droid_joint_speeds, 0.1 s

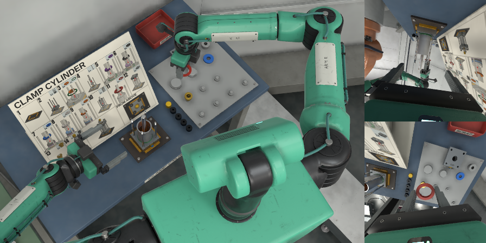R joints 81 39 -94 99 -98 82 23, 587 -178 161, 0 0 -100, 61 -79 0, 49. L joints 44 64 -84 114 -5 21 55, 463 134 138, 26 -94 -21, 96 26 0, 110. Torso joints 764. Base. Camera -90 230 1436, 36 -22 -91, -46 -89 4

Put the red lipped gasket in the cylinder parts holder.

[-0.11, 0.07, 0.01, -0.30, -0.03, -0.10, 0.34, 0.57, 0.00, 0.00, 0.00, 0.00, 0.00, 0.00, 0.00, 0.00, 0.000, 0.000, 0.000, 0.00]
